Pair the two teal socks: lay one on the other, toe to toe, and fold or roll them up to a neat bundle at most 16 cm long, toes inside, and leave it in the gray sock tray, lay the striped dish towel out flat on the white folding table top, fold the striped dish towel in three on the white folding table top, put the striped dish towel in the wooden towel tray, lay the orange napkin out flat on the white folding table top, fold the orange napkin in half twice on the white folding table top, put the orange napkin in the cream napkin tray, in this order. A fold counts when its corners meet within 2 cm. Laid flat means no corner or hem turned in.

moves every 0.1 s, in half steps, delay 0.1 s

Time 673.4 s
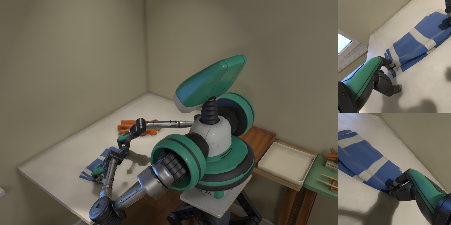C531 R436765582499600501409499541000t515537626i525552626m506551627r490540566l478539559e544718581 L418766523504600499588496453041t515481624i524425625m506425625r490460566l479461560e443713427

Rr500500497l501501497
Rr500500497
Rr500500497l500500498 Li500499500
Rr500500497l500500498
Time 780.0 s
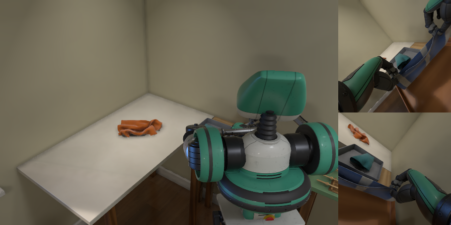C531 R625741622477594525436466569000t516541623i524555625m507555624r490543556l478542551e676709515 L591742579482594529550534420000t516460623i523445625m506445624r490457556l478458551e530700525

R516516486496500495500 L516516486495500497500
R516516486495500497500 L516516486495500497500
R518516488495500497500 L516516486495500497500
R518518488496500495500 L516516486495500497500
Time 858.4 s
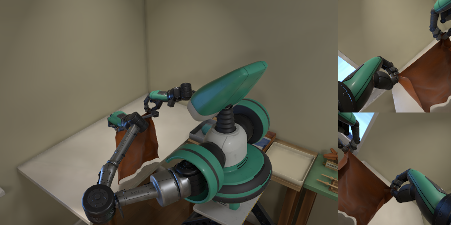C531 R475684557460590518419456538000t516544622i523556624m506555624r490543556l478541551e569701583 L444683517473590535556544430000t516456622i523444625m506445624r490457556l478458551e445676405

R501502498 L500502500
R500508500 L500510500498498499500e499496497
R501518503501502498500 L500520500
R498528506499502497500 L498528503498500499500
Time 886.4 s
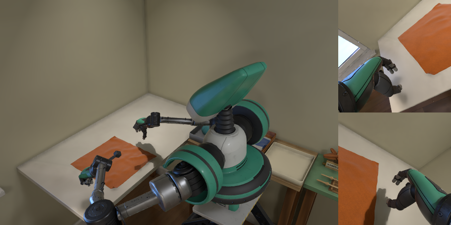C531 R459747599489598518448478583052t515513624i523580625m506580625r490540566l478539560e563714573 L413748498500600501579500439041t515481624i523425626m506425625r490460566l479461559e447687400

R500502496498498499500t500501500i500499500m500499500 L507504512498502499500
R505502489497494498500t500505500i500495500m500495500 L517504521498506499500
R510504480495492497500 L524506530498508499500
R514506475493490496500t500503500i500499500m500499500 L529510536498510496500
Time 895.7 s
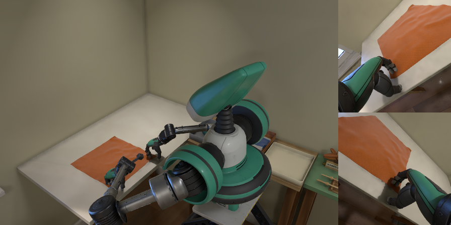C531 R478766570504600498418504557042t515519625i523575626m506575626r490540566l479539560e581717574 L436766515503600498575497434042t515481624i523425626m506425625r490460566l479461559e446700416

R501504498
R501504498 L501504498
hold
R500504500500500500500 L500504500
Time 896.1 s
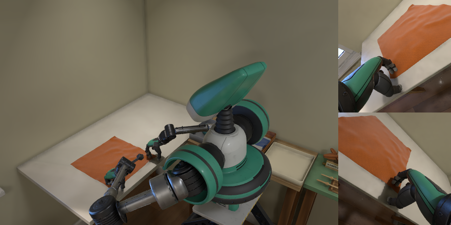C531 R478767570503600498418504557042t515519625i523575626m506575625r490540566l479539560e581717573 L436766515502600498575497434042t515481624i523425626m506425625r490460566l479461559e446700416

hold
Ri501500500 Li501500500
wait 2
R504504498 L504504498
R508502495 L506504494501500498500
R512502493500498500500i500501499 L510502492
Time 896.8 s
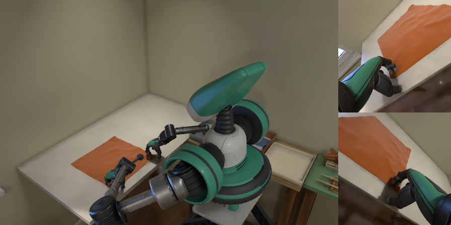C531 R478767570503600499418503557042t515518625i524575626m506575625r490540566l479539560e581717573 L436767515502600498576497434042t515482624i524425625m506425625r490460566l479461559e446700416

R513504492 L512502489
R513502492 L514504490
R514502490m501499500 L514502490
R515502488i500499501 L516502486
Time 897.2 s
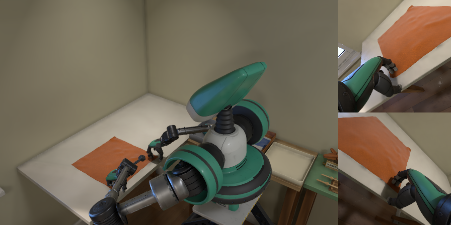C531 R481767568503600499418503557042t515518625i524576625m506576625r490540566l479539560e584717574 L438767513503600499576498434042t515482624i524424625m506425625r490460566l479461559e447700414

R516502486 L517502485i499501500
R519502486500500500500 L517504485500500500500
R519504486502500504500 L519504486502500504500i499502500
R520506484506500509500m499500500 L520506484506500509500
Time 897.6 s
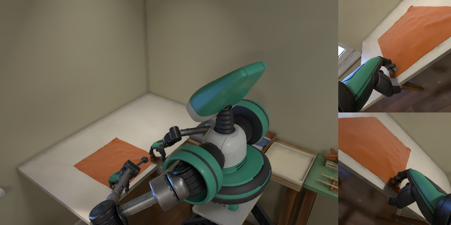C531 R485767565501600500418501557042t515518625i524576626m507575625r490540566l479539560e588717573 L442767510501600500576499435042t515482624i523424625m506425625r490460566l479461559e448700411

R521508485512500515500 L520508484512500515500
R521508485514500519500i499499500 L521508483515500517500
R520508484513500520500 L520508484517500518500
R517508485513500520500 L519508486515500517500
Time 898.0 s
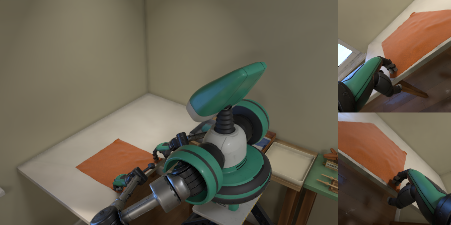C531 R488768563490599508418487556042t515518625i524575626m506575625r490540566l479539560e594717572 L445768507491599509575513435042t515482624i523425625m506425625r490460566l479461559e450702407

R516508486512500518500 L517508489514500516500m501500501
R514508490510500514500 L514508490512500515500i501501500
R511506490508500510500i501500500 L511508490510500511500i501500500
R509506494505500508500 L509506494506500506500
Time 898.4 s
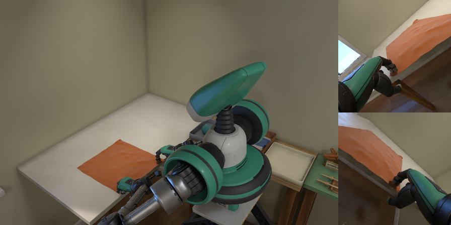C531 R491769561478596516421472555042t515518625i523575626m506576625r490540566l479539560e601718570 L448769505479596519573528437042t515482624i524426625m507423626r490460566l479461559e453705402

Li500499500
R500504500m500498500 Lm500503499
L500504500
Lm499504499
Rm500498500
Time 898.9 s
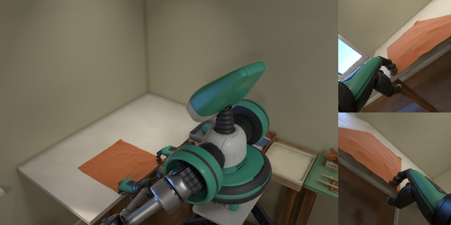C531 R491769560475595518422469554042t515518625i524575626m506576625r490540566l479539560e602718569 L449769505477595521572531438042t515482624i524425625m506424625r490460566l479461559e453705401

Ri499500500
hold
Rm500497500
Lm500504500
R500504500501500503500t500502500m500498500 L500504500502500501500t500496500i500503500m500505500
R499506502506502509500t500507499i500497500r500500499l500500499 L500504500507500507500m500502500
R499506502507502512500t500503500i501497500m500498500r500500501l500499500 L500506500510500511500t500499500m500502500
R499504502506500509500t500504499r499500500l501500500 L500504500508500510500t500499500i500502500m500502500
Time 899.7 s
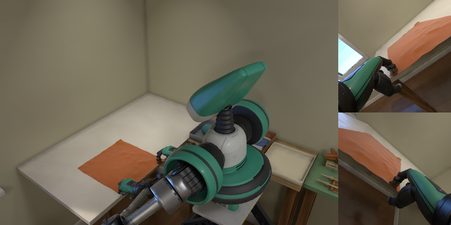C531 R491769560472594520423466554039t515520625i523574626m506575625r490540566l479539560e603718568 L449769505475594523571534439038t515479624i524427625m506426625r490460566l479461559e454706401

R499504502506500506500t501508498i500495499m500495499r500500498l500500498 L500502500506500506500t501493499i499504499m500505499r500499498l500500499
R497502501502500504500t500501500i500499500m500500501r500500499l500501500 Lt500499500i500501500m500501500r500499500l500501500
Rt500497501m500498501r500500501 L500502500t500494499i500504499m500503499r500500499l500500499
R500502500l500500501 Lt499503501i500498501m500500501r500500501l500500501
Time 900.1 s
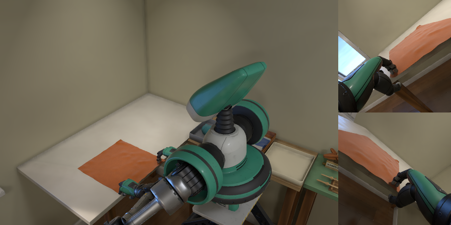C531 R491770561467591523425460553029t516527623i524571625m506572625r490540565l479539558e604719567 L448770505470591527569541440031t516475624i523430625m506428625r490459565l479461559e455707401

Rr500500501
Rt500499500 Lr500500501
Li500499500m500501500
Li500500499
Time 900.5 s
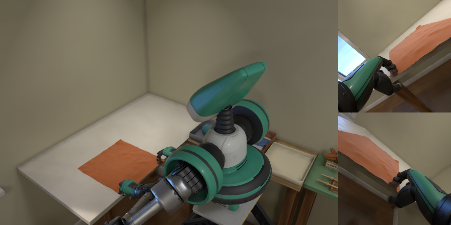C531 R491769561467591523425459552035t515522625i524572626m506572626r490540566l478539559e604719567 L449769505470591527569541440035t515478625i524428626m506428625r490460566l479461560e455707401

R499504502502500501500t500502500i500498500m500497500 L496502502501500503500t500496500i500505500m500505500
R498502503506500509500t500506499i500497499m500497499r500500499 L494504506506500509500t501494499i500504499m500502499l500500499
R500502504507500512500t500503500i500497500m500497500r500500499 L494504506510500511500t500497500i500502500m500501500l500501500
R499502502508500510500t500503500i500498500m500498500 L498502503508500510500t500498499i500502499m500501500l500501500
R499500502506500506500t500507499i499496500m500496499r500500499l501500499 L498500503t500493499i500504500m500504500r500500498l500500499
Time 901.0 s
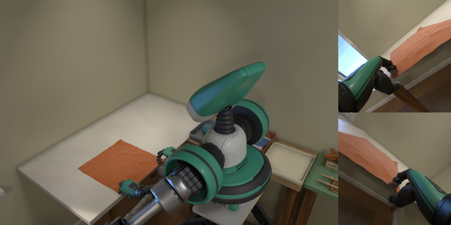C531 R490770561462589527427454551028t515526624i524569625m506570625r490540566l478539559e605720566 L448770506465589531567547442027t515473624i523432625m506431624r490460566l479461559e456709401

Rt500501500i500499500m500499500r500500501l501500500 L499500502t500501500i500499500m500500501r500501500l500499500
Rt500506498i500496499m500496499r500500499l500500499 L500500500502500501500t500496499i500501500m500501500r500500499l500499499
Rt500497500i501500500m500500501r500500501l500500501 Lt500503501i500499501r500500501l500500501
Li500501500
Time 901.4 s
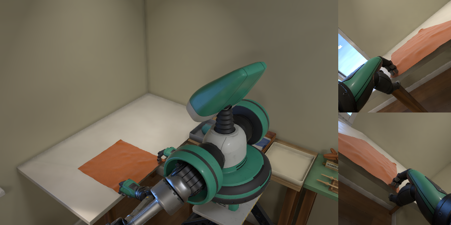C531 R490770561460587529429451550022t515530624i524566625m506567625r490540566l479539559e605720565 L447770506463587533566550443024t515471624i524433625m506432625r490460565l478461559e456710401

Lm500502500
Rt500498501i500501500
hold
R500502500 L499502502
Rm500499499
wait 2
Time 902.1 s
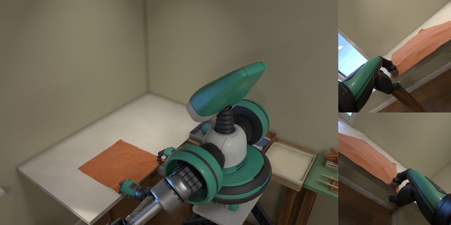C531 R490770561460587529429450550026t515527625i524567625m506567625r490540566l479539560e606720565 L447770507462587533565550443025t515473625i524434625m506433625r490460566l478461560e456710401

R498500503502500504500t500504500i500496500m500495500 L497502501502500501500t500496500i500504500m500504500
R496498502505500508500t500505499i499499500m500498500r500500499l500500499 L497500501504500505500t500495499i500501500m500502500l501500499
R494498501503500507500t500502500i500499500r500501500l501500500 L498500499504500505500t500497499i500501500l501500500
R494498501502500504500t500502500i500499500m500499500r500501500 L498500499505500503500t500497499i500501500m500501500
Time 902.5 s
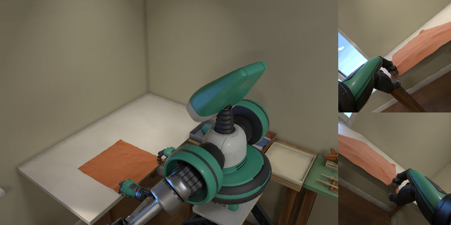C531 R489769562457585530430447549020t515530624i524565625m506565625r490540566l479539559e606721565 L447769507460585534564553444019t515469624i524436625m506435625r490460566l479461560e456710401

Rt500507498i500496499m500496499r500500499l500500499 Lt501493498i500504499m500504499r500500498l500500499
Rt500501500i499500500m499500500r500499500l499500500 Lt500502500i500499500m501500500r500499500l499500500
Rt500505498i499498499m500498499r500500499l500500499 Lt500497499i500502499m500503499r500500499l500500499
Rt500497501i500500501m500500501r500500501l500500501 Lt499504502i500500501m500501501r500500501l500500501
Rt500501500m500499500l501500500 Lt500499500i500501500m500502500l501500500
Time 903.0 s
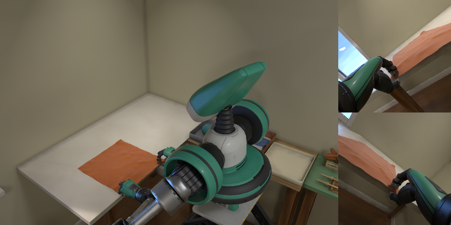C531 R489769562456584531431446548013t515535623i523563625m506563625r490540565l479539559e606721564 L447769507460584536564554445014t515466623i524438625m506437625r490460565l479461559e457710401

Rt501505499i500498500m500497499r500500498l500500498 Lt501493498i499503499m500504498r500500498l500499498
Rt500498501i501500500m500500501r500500501l501500500 Lt500501500i500500501m500501500r500500501l501500500
Rt500498501i500499500m500500501r500500501l500500501 Li500499500r500500501l500500501
R500498500498500499500i500501500m500501501r500500501 L499498502497500498500t499502502i501502501m500503501
R497498501496498495500t500506498i499497499m500497498r500500499l500500499 L498496503495500497500t500501501i500501500m499500500
